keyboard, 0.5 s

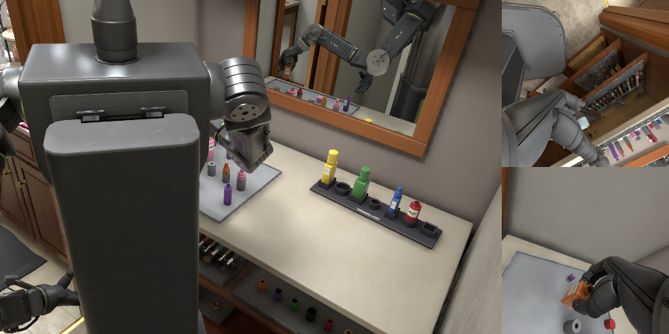R -225 665 1181, 0 100 1, -42 -1 91, 22, tips 13 21 105, 20 56 105, 5 56 105, -8 33 50, -17 33 45. L -330 806 703, 52 -22 82, -23 -97 -12, 81, tips 13 10 103, 18 -89 104, 3 -90 105, -11 -90 102, -24 -88 86. Base. Camera 1621, 4 56 83, 100 -8 0

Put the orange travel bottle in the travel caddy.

R> d111 r14 s39 x15 ring -1 1 -2 little 0 1 -2
